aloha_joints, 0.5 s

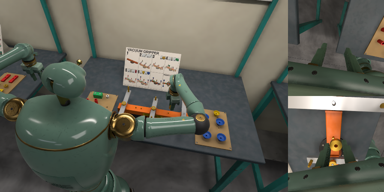R joints 118 83 -112 109 -121 106 -112, 402 -444 160, 0 1 -100, -97 -25 0, 29. L joints 130 79 -110 115 143 -122 77, 390 402 243, 0 0 -100, -1 -100 0, 45. Torso joints 334. Base. Camera -360 -377 1019, 69 10 -72, 17 -99 3
[2.266, 1.383, -1.917, 2.002, 2.492, -2.132, 1.338, 0.41, 2.058, 1.441, -1.953, 1.910, -2.114, 1.854, -1.950, 0.26, 0.334, 0.000, 0.000, 0.000]

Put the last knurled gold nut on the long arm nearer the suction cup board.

[2.266, 1.383, -1.917, 2.001, 2.491, -2.132, 1.337, 0.41, 2.041, 1.465, -1.959, 1.615, -2.121, 1.848, -2.675, 0.16, 0.334, 0.000, 0.000, 0.000]
